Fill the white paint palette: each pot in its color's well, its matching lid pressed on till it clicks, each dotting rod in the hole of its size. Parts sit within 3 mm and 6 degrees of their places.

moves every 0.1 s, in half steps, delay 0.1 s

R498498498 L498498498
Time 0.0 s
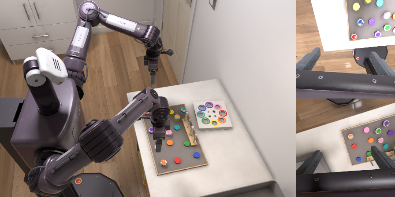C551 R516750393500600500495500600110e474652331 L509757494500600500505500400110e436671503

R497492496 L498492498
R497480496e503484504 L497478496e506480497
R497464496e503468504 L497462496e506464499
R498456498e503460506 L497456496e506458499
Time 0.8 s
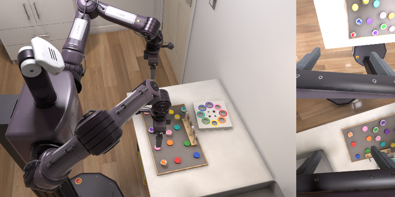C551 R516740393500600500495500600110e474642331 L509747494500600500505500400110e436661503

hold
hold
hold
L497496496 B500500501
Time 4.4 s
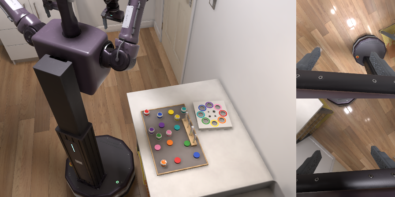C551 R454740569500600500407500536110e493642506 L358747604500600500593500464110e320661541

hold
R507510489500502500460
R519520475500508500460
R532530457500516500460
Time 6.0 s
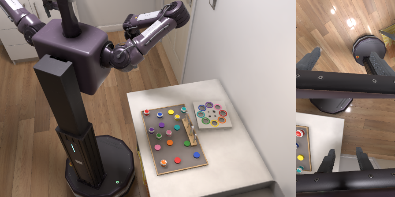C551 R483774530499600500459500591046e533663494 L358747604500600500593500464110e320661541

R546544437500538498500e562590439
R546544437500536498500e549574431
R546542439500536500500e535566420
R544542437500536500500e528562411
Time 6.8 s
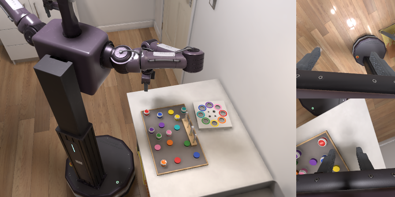C551 R503793503500600500515500599046e551695458 L359747604500600500593500464110e320661541

R542532442500536500500
R546534439500536500500
R548534439500536498500e462508404 Le506498503
R546536439500534498500
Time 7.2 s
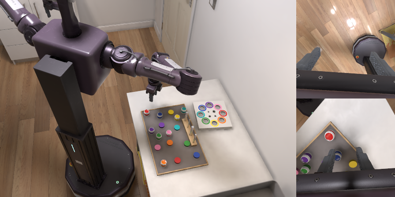C551 R513800490499600500542500591046e546702432 L359747604500600500593500464110e321661541

R544540441500532500500
R536544455502522500500e479486463
R528546466500512500500e497482496
R515540480500506500500e508490511
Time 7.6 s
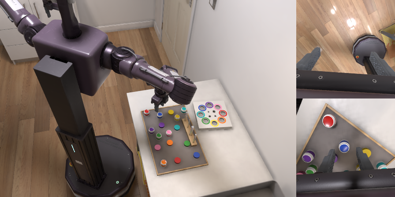C551 R522810478500600500559500580046e538700418 L358747604500600500593500464110e321661541

R505528493e511494519
R499514496
hold
hold
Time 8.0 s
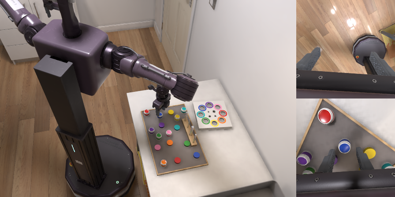C551 R523815477500600500561500579046e540698421 L359747604500600500593500464110e321661541

hold
hold
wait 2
R497500496
hold
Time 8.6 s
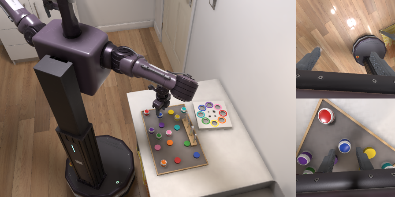C551 R523815477500600500561500579046e540698420 L359747604500600500593500464110e321661541

hold
hold
R498524498
R496548499500500500476
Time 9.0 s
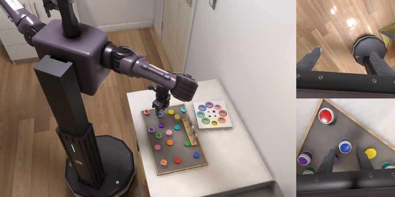C551 R523816477500600500561500579046e540698420 L358747604500600500593500464110e321661541

R496540499
R498520498e514502524
hold
hold
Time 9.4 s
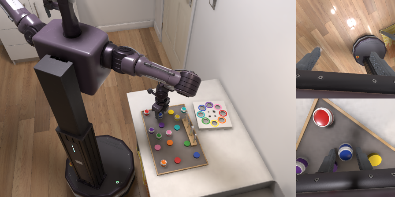C551 R523823477500600500561500579037e544700427 L359747604500600500593500464110e321660541

hold
hold
hold
hold
R502484498
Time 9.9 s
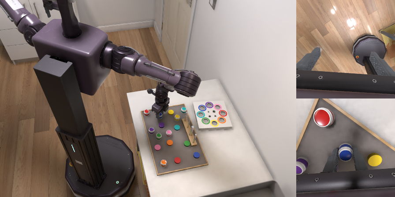C551 R522823477500600500561500579031e544700427 L359747604500600500593500464110e321660541

R506468499
R521454503500504500500
R539448507500508500500
R569456515500514500500
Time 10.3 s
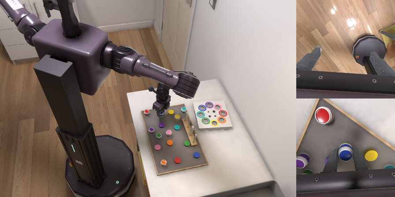C551 R525817477500600500562500579031e541698423 L359747604500600500593500464110e321660541

R592470521500520500500
R600484524500524500500
R603492526500524498500
R601494526500524498500
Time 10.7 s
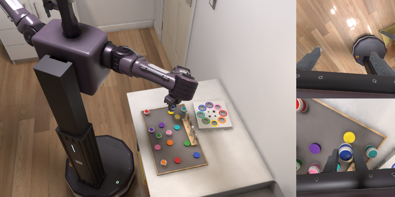C551 R543810481499600500572500569031e540697421 L358747604500600500593500464110e321660541

R598496523500524500500
R598498523500524500500
R596500525500524498500
R594504525500524498500
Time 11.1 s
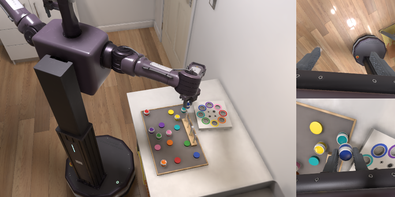C551 R565809487499600500584501555031e544699429 L359747604500600500593500464110e321660541

R588508522500522498500
R571516516500516498500
R552524511500510498500
R527526504
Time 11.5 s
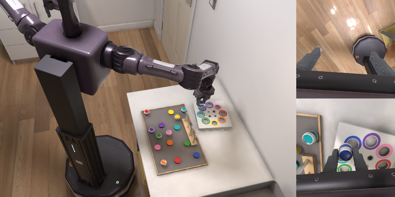C551 R585812492500600500591500541031e549702441 L359747604500600500593500464110e321660541

R508522501
R500510498
R498502498
hold
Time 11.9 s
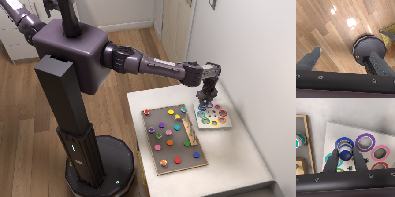C551 R589817493500600500592500539031e550705446 L359747604500600500593500464110e321660541

hold
hold
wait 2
R498496498500502500500
hold
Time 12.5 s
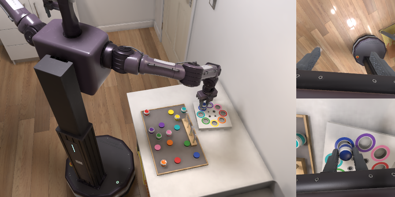C551 R589817493500600500592500539031e550705446 L359747604500600500593500464110e321660541

hold
R498498500
hold
R496500501
R494504501
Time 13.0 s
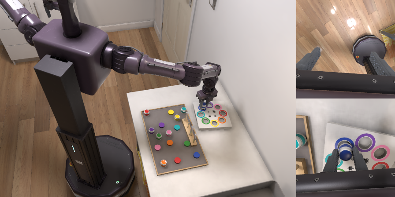C551 R588817493500600500592500538031e550705446 L359747604500600500593500464110e321660541

R494506499
R496508499
R496508499
R498508500
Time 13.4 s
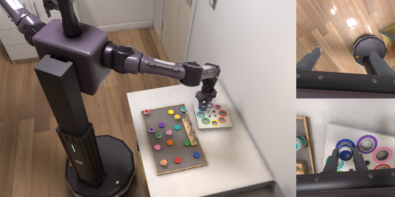C551 R588819493500600500592500538031e550705446 L359747604500600500593500464110e321660541

R498508498
R498508498
R498508498
R498506500
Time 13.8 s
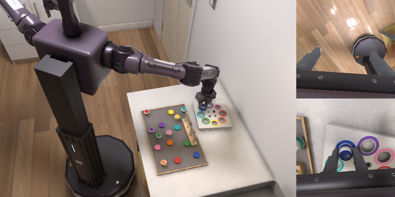C551 R588821493500600500592500538031e550706447 L359747604500600500593500464110e321660541

R498504498502500500515
R498500498502500500508
hold
hold
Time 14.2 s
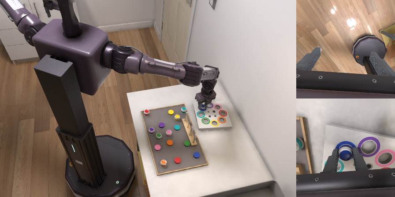C551 R588822493500600500592500538034e550706448 L359747604500600500593500464110e321660541

hold
hold
hold
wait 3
R500484498
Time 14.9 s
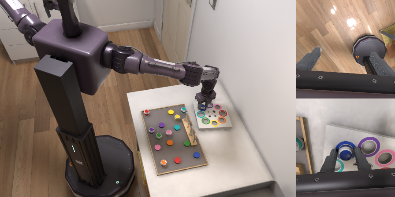C551 R588822493500600500592500538039e550706448 L359747604500600500593500464110e321660541

R500466498
R494444499
R483432496500502500507
R448448491500508500500
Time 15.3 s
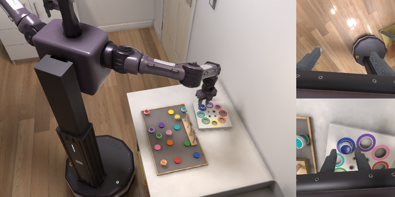C551 R587813493500600501593500538039e549704444 L359747604500600500593500464110e321660541

R413474484500514500500
R400496480498518500500
R404508481500518500500
R425518486500514502500e491500481
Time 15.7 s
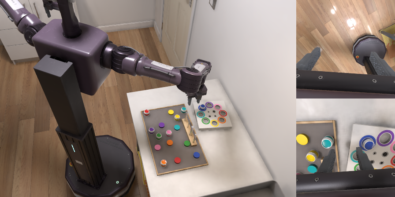C551 R569809490501600500596499528046e546700433 L359747604500600500593500464110e321660541

R446528487500510502500e497506496
R469530492e503506508
R489524495e504504514
R497514496e504504512
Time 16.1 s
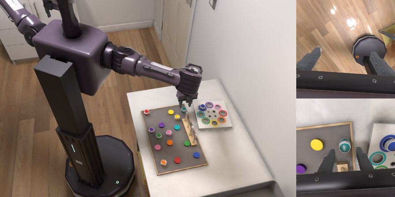C551 R559814488500600500598500522046e545700430 L359747604500600500593500464110e321661541

Re503502506
hold
hold
R496520501
R496542503500500500476
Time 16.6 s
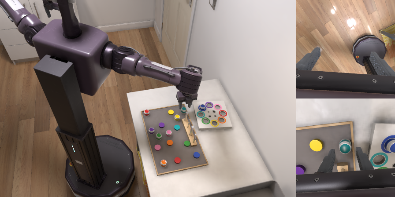C551 R559816488500600500598500522046e545700431 L359747604500600500593500464110e321661541

R498536500
R498518500
R498506498
hold
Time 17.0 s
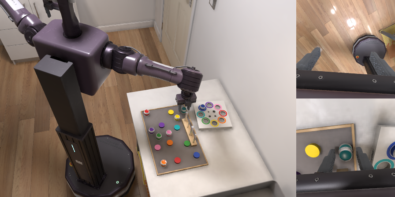C551 R559823489500600500598500522046e547702435 L359747604500600500593500464110e321661541

hold
hold
hold
hold
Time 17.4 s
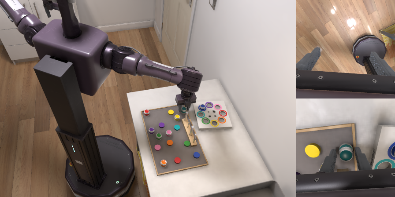C551 R559823488500600500598500522034e547702435 L359747604500600500593500464110e321661541

hold
R500484498
R505470495
R529468488
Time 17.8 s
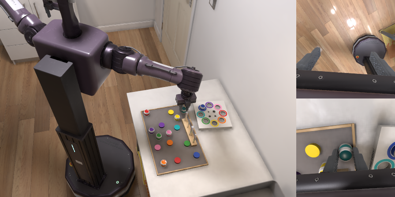C551 R559822489500600500598500522031e547702435 L359747604500600500593500464110e321661541

R556474480
R575478475
R583482474
R576488477
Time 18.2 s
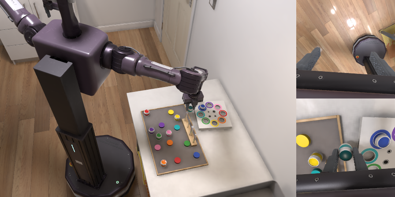C551 R570816485500600500598500522031e546700432 L358747604500600500593500464110e321661541

R560496482
R537506489
R515512494
R503508495
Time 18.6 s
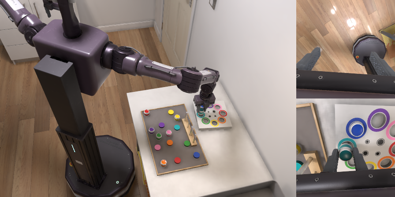C551 R583815481499600500598500522031e547701434 L359747604500600500593500464110e321661541

hold
hold
R498500500
R498504500
R496506501
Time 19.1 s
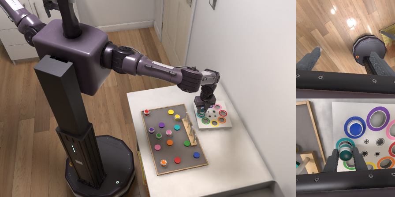C551 R584817481500600500598500522031e547701435 L359747604500600500593500464110e321661541

R496506501
R498508498
R498508498
R498506500
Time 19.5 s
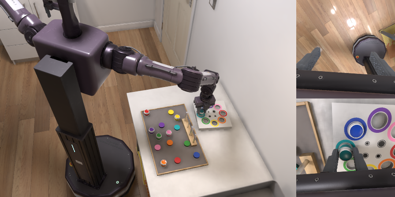C551 R584819481500600500598500522031e547702436 L359747604500600500593500464110e321661541

R498506500
R498506500
R498506500
R498506500500500500515
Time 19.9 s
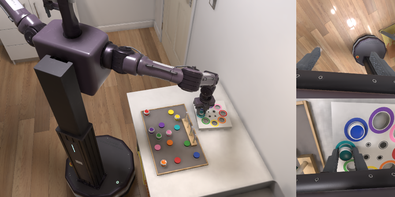C551 R584821481500600500598500522031e547703437 L359747604500600500593500464110e321661541

R498504500500500500508
hold
hold
hold
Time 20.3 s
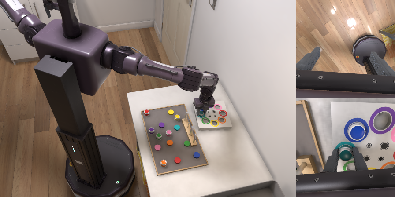C551 R584822481500600500598500522034e548703438 L359747604500600500593500464110e321661541

hold
hold
hold
hold
R500482498
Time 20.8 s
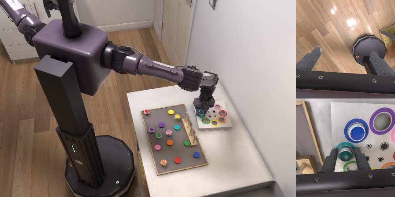C551 R584822481500600500598500522039e548703438 L359747604500600500593500464110e321661541

R498464498
R495442497500502500500
R491430495500506500507
R479440495500518500500
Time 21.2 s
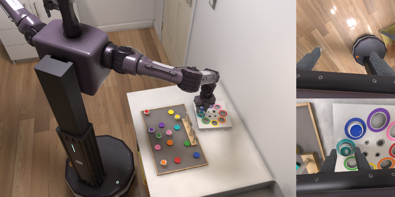C551 R584815481500600500598500521039e546701434 L359747604500600500593500464110e321661541

R469462498500530500500
R466478501500534500500
R468488504500536500500e496500486
R469492506500536500500e499506490
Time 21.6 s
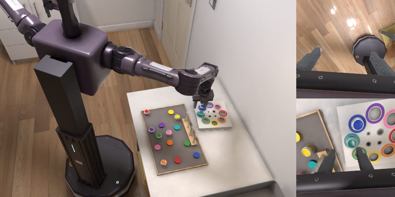C551 R578805481500600500600500502046e544698427 L359747604500600500593500464110e321661541

R467494509500536500500
R469496508500536500500
R469500508500536500500
R469500510500536500500
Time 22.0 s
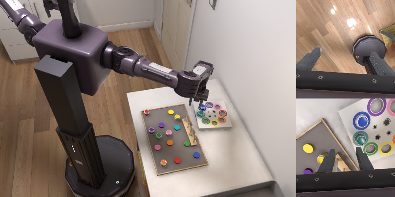C551 R572804483500600500597500474046e543698425 L359747604500600500593500464110e321661541

R467500511500536500500
R469498508500536500500
R468498504500536500500
R468500502500536500500
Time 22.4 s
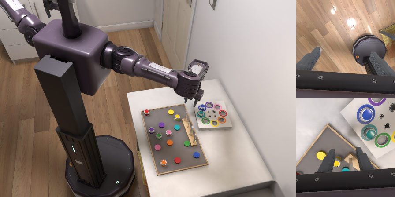C551 R565804486500600500586499449046e543698425 L359747604500600500593500464110e321661541

R468500500500536500500
R471498496500534500500
R473498494502536500500
R472498490502536500500
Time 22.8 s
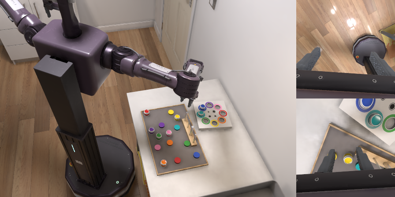C551 R558804486500600500568499427046e542698424 L359747604500600500593500464110e321661541

R474498485500536500500
R475502481500536502500e492502483
R476504475500536502500
R479508467500534500500
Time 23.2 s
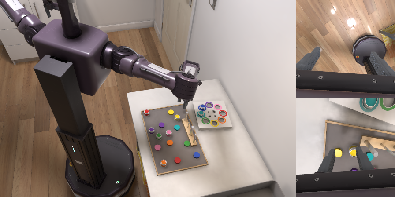C551 R553804483500600500545500411046e540697421 L359747604500600500593500464110e321661541

R480516460500532500500
R483532464500522500500
R488546471500512500500
R494542483
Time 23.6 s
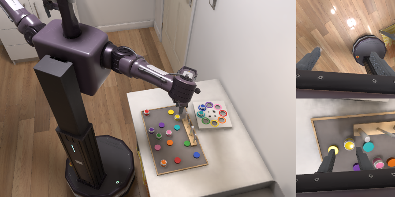C551 R549809476500600500524500403046e537696417 L359747604500600500593500464110e321661541

R499528492
R499514496
hold
hold
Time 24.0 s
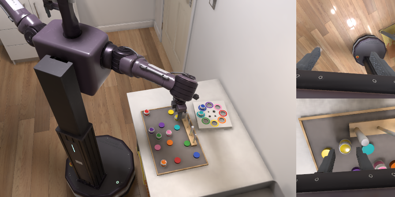C551 R548816474500600500522500402046e539696419 L359747604500600500593500464110e321661541

R498520500
R498540500500500500476
R498534500
R500518500
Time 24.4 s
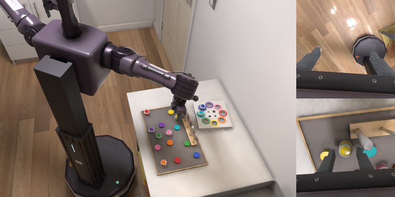C551 R548820474500600500522500402046e541697422 L358747604500600500593500464110e321661541

R500506498
R497500496
hold
hold
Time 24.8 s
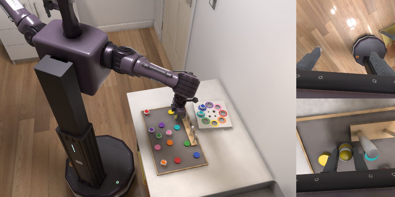C551 R548823474500600500522500402031e542698424 L359747604500600500593500464110e321661541

hold
hold
R500484498
R500466498e486496476
